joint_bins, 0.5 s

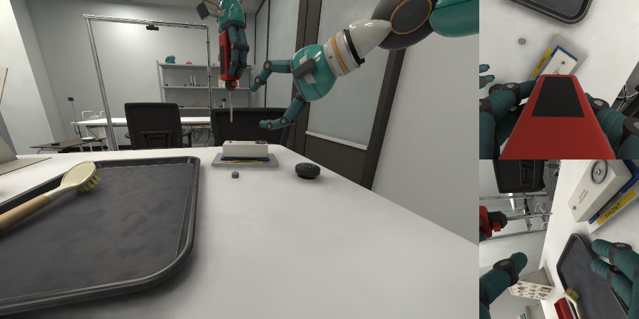R joints 110 49 -76 102 -112 24 22, 566 141 921, 32 84 -44, -15 -41 -90, 67, tips 0 -42 146, 12 41 147, -12 41 147. L joints 129 57 -73 55 -83 107 79, 641 251 1005, 0 0 -100, 63 77 0, 36, tips 0 25 145, 12 -28 146, -12 -27 146. Torso joints 352. Base. Head 22 17. Camera 178 36 918, 88 36 -30, 38 -93 0

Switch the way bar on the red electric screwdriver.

137 118 120 112 140 122 120 188 128 118 128 128 138 128 128 139 128 128 128 128 128 128 128 128 41 128 128 128 128 128 128 128 128 128 128 128 128 128 128 128
